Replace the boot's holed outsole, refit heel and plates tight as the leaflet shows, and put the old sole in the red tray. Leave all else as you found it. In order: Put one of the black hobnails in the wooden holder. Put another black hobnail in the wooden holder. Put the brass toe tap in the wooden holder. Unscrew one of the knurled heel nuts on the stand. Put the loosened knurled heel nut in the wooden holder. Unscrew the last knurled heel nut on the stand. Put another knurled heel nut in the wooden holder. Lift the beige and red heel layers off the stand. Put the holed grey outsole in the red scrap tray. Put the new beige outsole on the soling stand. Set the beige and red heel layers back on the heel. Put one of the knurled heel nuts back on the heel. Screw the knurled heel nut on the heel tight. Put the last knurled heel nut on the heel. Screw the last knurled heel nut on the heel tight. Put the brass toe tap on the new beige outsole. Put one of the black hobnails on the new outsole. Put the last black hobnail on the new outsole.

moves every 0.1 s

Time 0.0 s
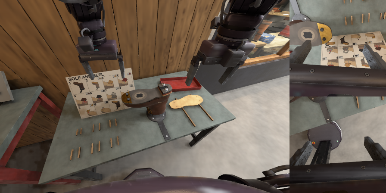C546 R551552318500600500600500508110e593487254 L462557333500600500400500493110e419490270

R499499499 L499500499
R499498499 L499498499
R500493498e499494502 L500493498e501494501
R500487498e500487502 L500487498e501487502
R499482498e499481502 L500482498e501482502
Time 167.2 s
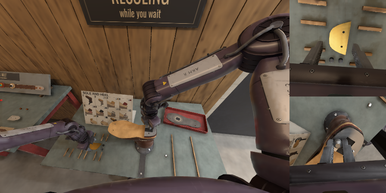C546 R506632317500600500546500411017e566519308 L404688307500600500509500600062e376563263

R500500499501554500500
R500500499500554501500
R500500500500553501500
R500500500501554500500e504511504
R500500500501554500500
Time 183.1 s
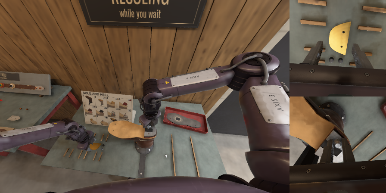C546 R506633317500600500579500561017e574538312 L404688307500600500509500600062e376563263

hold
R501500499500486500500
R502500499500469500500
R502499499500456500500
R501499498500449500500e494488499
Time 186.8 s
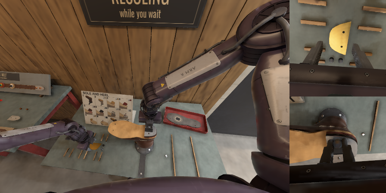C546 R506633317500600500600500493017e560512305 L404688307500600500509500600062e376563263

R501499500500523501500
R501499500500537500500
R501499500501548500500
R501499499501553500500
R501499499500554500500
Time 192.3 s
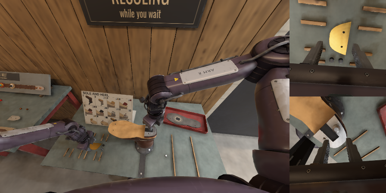C546 R512625312500600500563500577035e578527309 L404688307500600500509500600062e377563263

R528499478499461500500e523491488
R530502477500458500500e524494487
R528505477500456500500e524502489
R525510479500456500500
R522516481500456500500
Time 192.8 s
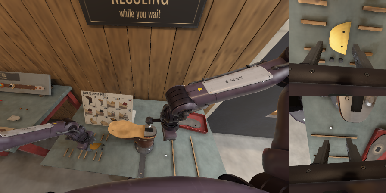C546 R526628301500600500486500599035e591526302 L404688307500600500509500600062e376563264

R519522484500456500500
R516528487500456499500e509520502
R513533489500456500500e510531503
R512537490500456500500e509538503
R511538491500456500500e509534501
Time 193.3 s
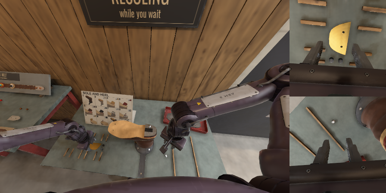C546 R534647294500600499417500555035e597540302 L404688307500600500509500600062e376563263

R510539492501458500500e507535499
R509539493501463500500e508536497
R507543493500473500500e505537496
R504549495500487501500e503539494
R502550498e501538493
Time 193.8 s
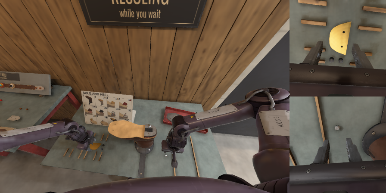C546 R537672292500600499400500509035e600560301 L404688307500600500509500600062e376563263

R502548499e494531497
R501541499
R500529499
R500516499e498513496
R500505499e500508496
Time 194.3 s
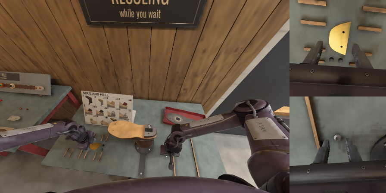C546 R537688292500600500400500509035e597573299 L404688307500600500509500600062e376563263

hold
hold
hold
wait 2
R500500500
hold
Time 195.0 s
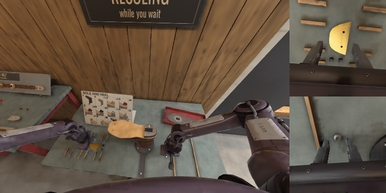C546 R537688292500600500400500510035e597573299 L404688307500600500509500600062e376563264

hold
hold
R501507499
R501515499
R501516499
R501514499
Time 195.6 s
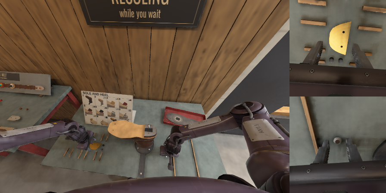C546 R537694292500600500400500510035e596576299 L404688307500600500509500600062e376563264

R501511499
R501507499
R500503499
R501501500
R501500500
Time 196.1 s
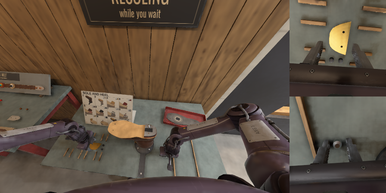C546 R537697292500600500400500510035e595578299 L404688307500600500509500600062e376563264

R501500499500500500466
hold
hold
R501499500
hold
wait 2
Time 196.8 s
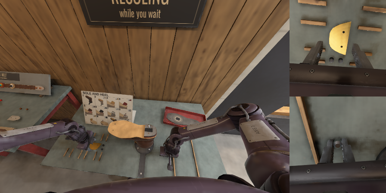C546 R537697292500600500400500510017e595578299 L404688307500600500509500600062e376563264

hold
R501498499
R501491499
R500484499
R500483499
R501486499
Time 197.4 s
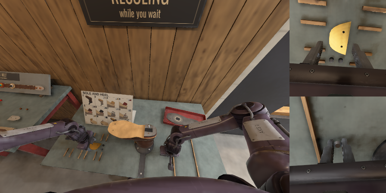C546 R537692292500600500400500509017e597575299 L404688307500600500509500600062e376563264

R501492500
R500497499
hold
hold
R501488499
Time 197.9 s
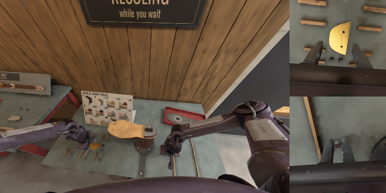C546 R537690292500600500400500510017e597574298 L404688307500600500509500600062e376563264

R501475499
R501462499e507478502
R501453499
R500449500500500499500
R498450500500498499500
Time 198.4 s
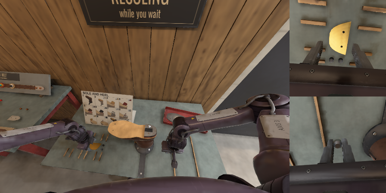C546 R537668292499600500400499509017e602563298 L404688307500600500509500600062e376563264

R497456501500485499500
R496464502500470499500
R494469502500461500500
R494471502500458500500e495478506
R494471502500457500500e492477506
